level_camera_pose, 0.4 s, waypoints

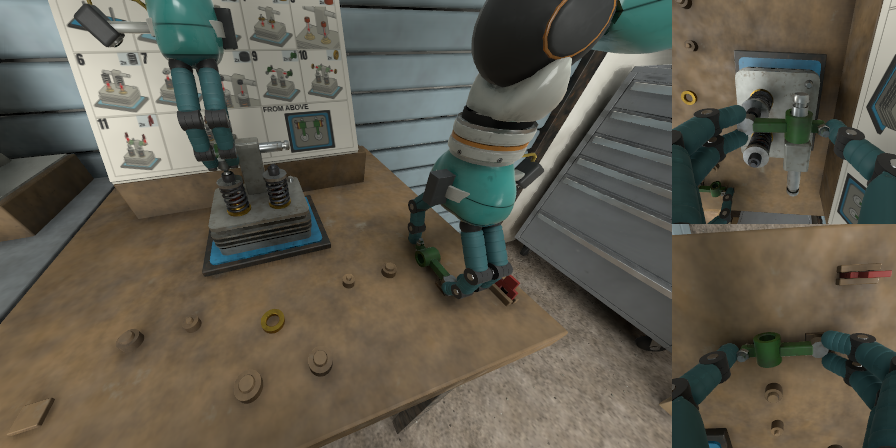R 134 228 199, 1 100 1, 31 0 -95, 72, tips 0 -49 145, 12 39 139, -12 41 143. L -145 111 286, -1 100 -4, -29 3 95, 67, tips 0 45 145, 12 -40 142, -12 -39 142. Base. Head -17 40. Camera 251, 0 64 77, 100 0 0
R533557300501600501531500405072t500500500i500500500m500500500 L464528321499600496471503595067t500500500i500500500m500500500 B500500500 E500500

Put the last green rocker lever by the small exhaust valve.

R533554300501600501531500405049t500515499i500492500m500489494 L464528322499600496471503596053t500489499i500507499m500508499 E501500
